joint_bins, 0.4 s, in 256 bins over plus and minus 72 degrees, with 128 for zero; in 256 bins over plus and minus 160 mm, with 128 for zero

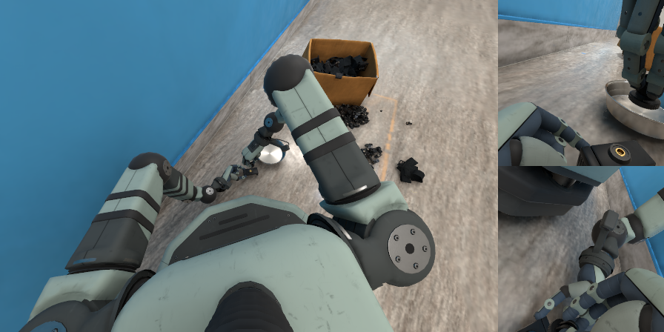R joints 110 -11 -26 94 -67 -17 -86, 420 -126 107, 0 0 -100, -28 96 0, 4, tips 13 32 105, 20 49 105, 5 48 105, -9 36 47. L joints 78 -10 3 83 -58 43 -3, 424 -91 24, -9 -87 -49, -100 10 0, 15, tips 12 -21 104, 12 -58 105, 5 -38 53, -9 -36 47. Torso joints 11. Head -17 63. Camera 113 -19 724, 43 -13 -89, -30 -96 0

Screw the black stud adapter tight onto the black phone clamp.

128 129 131 127 131 125 126 0 128 128 128 128 128 128 128 128 128 128 128 128 128 128 128 128 128 128 128 0 128 128 128 128 128 128 128 128 128 128 128 128 129 128 128
